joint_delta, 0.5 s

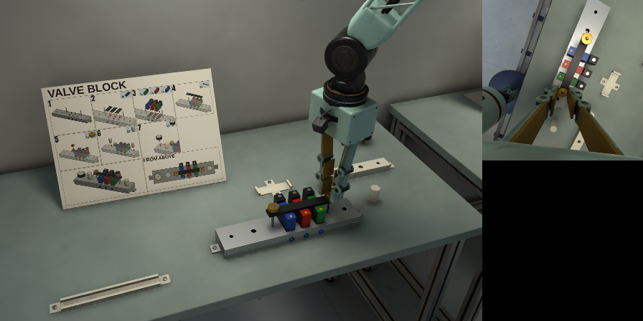R joints 48 24 126 -1 30 117, 417 -432 106, 0 0 -100, 26 -97 0, 25. Torso joints 24. Camera 928 338 823, -28 -76 -58, -94 34 1

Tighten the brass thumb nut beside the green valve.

R500500499502502797475
